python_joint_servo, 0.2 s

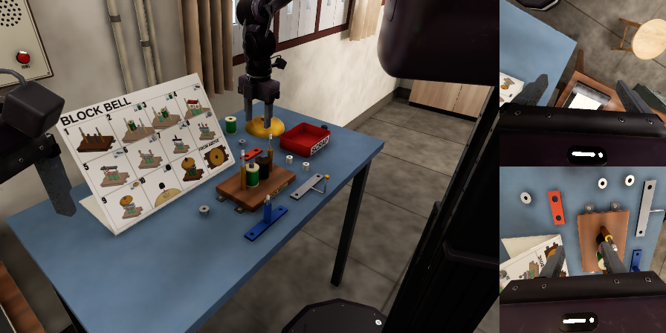R joints 79 54 -106 109 -68 -14 77, 403 -227 988, 0 0 -100, -92 40 0, 58. L joints -32 124 12 100 -60 24 120, 450 441 1158, 0 0 -100, 0 100 0, 110. Torso joints 920. Base. Camera 180 572 1382, 25 -79 -56, -96 -29 0
right.servo_j([1.373, 0.935, -1.845, 1.895, -1.188, -0.251, 1.340])
right.gripper.move(0.058)
left.servo_j([-0.557, 2.170, 0.205, 1.743, -1.053, 0.421, 2.088])
left.gripper.move(0.110)
torso.move(0.920)
base.move(0.000, 0.000, 0.000)

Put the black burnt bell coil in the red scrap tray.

right.servo_j([1.374, 0.873, -1.816, 1.976, -1.249, -0.272, 1.485])
